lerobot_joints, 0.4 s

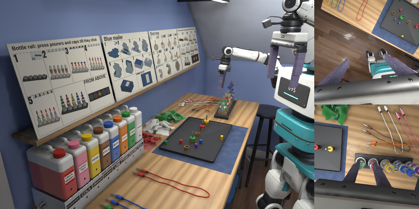R joints 68 117 -56 105 100 -97 28, 244 -597 1089, 7 -6 -100, -58 -81 1, 46. L joints 148 34 -98 88 -41 115 -118, 330 173 1337, 0 0 -100, 0 -100 0, 128. Torso joints 405. Base. Camera 886 967 1548, -11 -93 -34, -99 12 0
{"right_j1.pos": 68.5, "right_j2.pos": 116.6, "right_j3.pos": -56.4, "right_j4.pos": 105.2, "right_j5.pos": 100.4, "right_j6.pos": -96.8, "right_j7.pos": 27.8, "right_grip.pos": 36, "left_j1.pos": 147.9, "left_j2.pos": 34.4, "left_j3.pos": -97.7, "left_j4.pos": 87.9, "left_j5.pos": -40.8, "left_j6.pos": 115.4, "left_j7.pos": -118.1, "left_grip.pos": 100, "t1.pos": 404.5, "forward.pos": 0.0, "left.pos": 0.0, "turn_left.pos": 0.0}

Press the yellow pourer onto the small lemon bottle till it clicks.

{"right_j1.pos": 65.7, "right_j2.pos": 105.9, "right_j3.pos": -54.6, "right_j4.pos": 112.6, "right_j5.pos": 97.9, "right_j6.pos": -94.1, "right_j7.pos": 30.5, "right_grip.pos": 36, "left_j1.pos": 147.9, "left_j2.pos": 34.4, "left_j3.pos": -97.7, "left_j4.pos": 87.9, "left_j5.pos": -40.8, "left_j6.pos": 115.3, "left_j7.pos": -118.1, "left_grip.pos": 100, "t1.pos": 404.6, "forward.pos": -0.3, "left.pos": -0.1, "turn_left.pos": 0.0}
